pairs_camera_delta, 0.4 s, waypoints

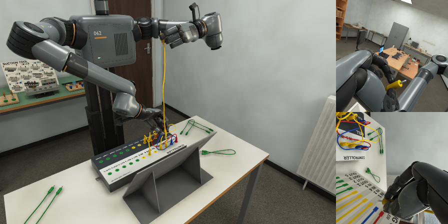R -19 84 879, 63 77 13, 36 -44 82, 5, tips 16 33 124, 24 54 125, 6 55 126, -13 41 61. L -24 -254 723, -89 38 24, 13 -30 95, 1, tips 17 -33 107, 25 -56 109, 6 -45 65, -13 -42 58. Base. Camera 763, 2 -89 -46

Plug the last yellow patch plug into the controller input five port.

R: position x=-3 y=-5 z=+0 grip=-5 thumb thumb_x=+1 thumb_y=+12 thumb_z=-3 index index_x=-1 index_y=-6 index_z=-2 middle middle_x=+0 middle_y=-6 middle_z=-3 ring ring_x=+0 ring_y=+2 ring_z=-4 | L: position x=+12 y=+4 z=+8 rotation rx=-1.5 ry=+1.0 rz=-1.5 grip=-1 thumb thumb_x=+1 thumb_y=-3 thumb_z=-1 index index_x=+0 index_y=+4 index_z=-2 middle middle_x=+0 middle_y=+0 middle_z=+0 ring ring_x=+0 ring_y=+0 ring_z=+0 | base forward=+0 left=+0 turn_left=+0.0
